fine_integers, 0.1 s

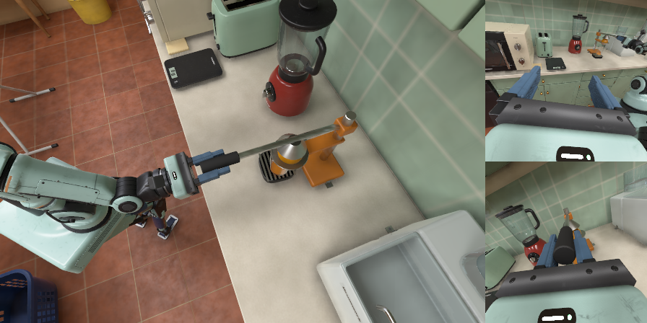R 161 -555 253, 69 -72 4, -70 -69 -19, 32. L 236 279 298, 49 -86 -14, -87 -48 -9, 94. Camera -22 -705 753, 37 19 -91, 41 -91 -3
16119,-55547,25267,16844,-9129,19023,3189,23638,27875,29848,16809,-10830,15456,9400

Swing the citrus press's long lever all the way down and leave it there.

16201,-55660,24925,16901,-9153,18953,0,23663,27841,29856,16814,-10835,15452,9400
